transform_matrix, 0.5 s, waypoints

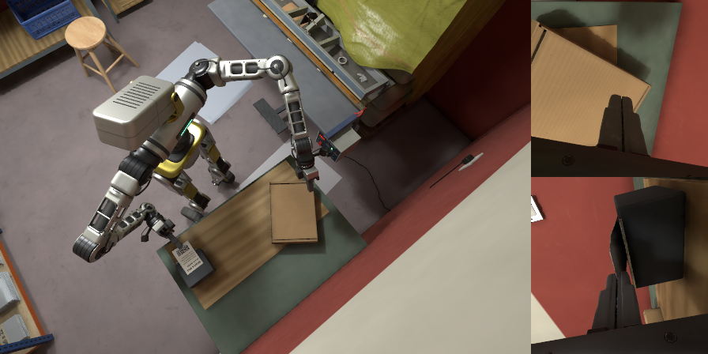R 234 -374 938, 97 -26 -4, -3 1 -100, 0. L 605 71 1024, 44 -36 -82, 63 -53 57, 0. Base. Camera 616 -339 2233, -15 29 -95, 88 47 0
right matrix: -0.256 -0.034 0.966 0.234 -0.967 0.008 -0.256 -0.374 0.001 -0.999 -0.035 0.938; gripper: 0.000
left matrix: 0.638 0.630 0.442 0.605 0.770 -0.526 -0.362 0.071 0.004 0.571 -0.821 1.024; gripper: 0.000
base: 0.000 0.000 0.000

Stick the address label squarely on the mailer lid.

right matrix: -0.253 -0.035 0.967 0.230 -0.968 0.008 -0.253 -0.371 0.001 -0.999 -0.036 0.942
left gripper: 0.005
